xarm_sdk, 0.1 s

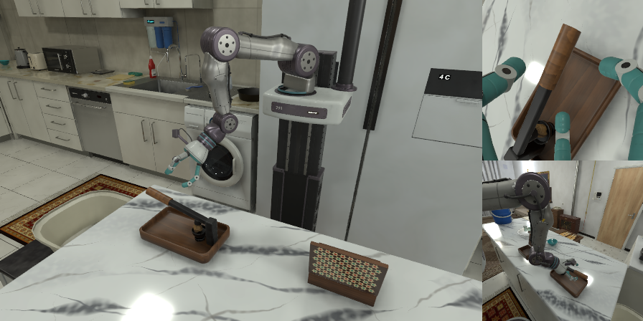R 444 -248 177, 65 -42 -63, -71 -6 -70, 68, tips 0 -41 123, 35 20 123, -35 20 123. Camera 1070 287 626, -80 -39 -45, -44 90 0
arm.set_servo_cartesian([443.6, -247.7, 176.5, -131.8, -20.0, -106.0])
arm.set_gripper_position(484)
arm.move_thumb(0.0, -40.9, 123.2)
arm.move_index(35.1, 20.3, 123.4)
arm.move_middle(-35.1, 20.2, 123.1)

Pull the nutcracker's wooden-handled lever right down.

arm.set_servo_cartesian([432.8, -240.5, 194.2, -134.7, -19.2, -105.0])
arm.set_gripper_position(533)
arm.move_thumb(0.0, -44.0, 123.1)
arm.move_index(38.6, 21.8, 123.4)
arm.move_middle(-38.5, 21.7, 123.0)
